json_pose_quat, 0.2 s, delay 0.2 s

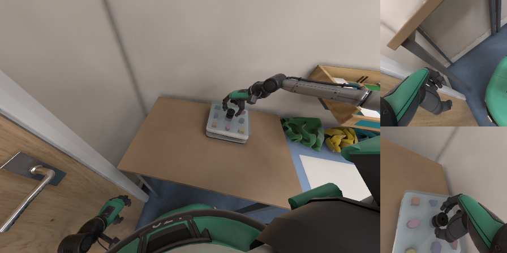R 476 -351 920, -1 -1 -100, 88 47 -1, 46, tips 15 16 124, 24 78 125, 6 78 125, -10 40 66, -22 39 59. L 245 238 644, 0 1 -100, -88 47 1, 40, tips 15 -19 125, 21 -74 125, 4 -74 125, -12 -75 122, -27 -77 109. Base. Camera 104 -22 1352, 60 -19 -78, -28 -96 2
{"right": {"position": [0.476, -0.351, 0.920], "rotation": [0.000, 0.516, 0.857, -0.005], "gripper": 0.046, "thumb": [0.015, 0.016, 0.124], "index": [0.024, 0.078, 0.125], "middle": [0.006, 0.078, 0.125], "ring": [-0.010, 0.040, 0.066], "little": [-0.022, 0.039, 0.059]}, "left": {"position": [0.245, 0.238, 0.644], "rotation": [0.001, -0.514, 0.858, 0.005], "gripper": 0.040, "thumb": [0.015, -0.019, 0.125], "index": [0.021, -0.074, 0.125], "middle": [0.004, -0.074, 0.125], "ring": [-0.012, -0.075, 0.122], "little": [-0.027, -0.077, 0.109]}, "base": [0.000, 0.000, 0.000]}

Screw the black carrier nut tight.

{"right": {"position": [0.477, -0.352, 0.920], "rotation": [-0.002, 0.211, 0.978, -0.001], "thumb": [0.015, 0.017, 0.124], "little": [-0.021, 0.039, 0.059]}, "left": {"thumb": [0.015, -0.019, 0.124], "index": [0.021, -0.075, 0.125], "middle": [0.004, -0.075, 0.125]}}
